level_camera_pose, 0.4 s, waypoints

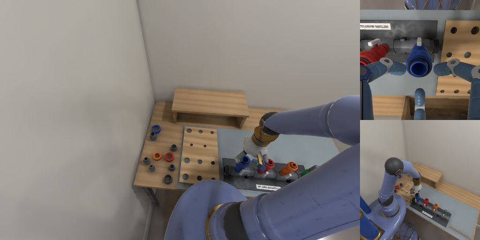R 290 640 294, 1 100 1, -81 0 58, 48, tips 0 -32 133, 27 16 132, -28 16 133. Base. Camera 842, 0 79 62, 100 0 0
R573660323501600501419500558048t500500500i500500500m500500500 B500500500

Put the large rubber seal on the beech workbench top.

R573664323501600501419500559048
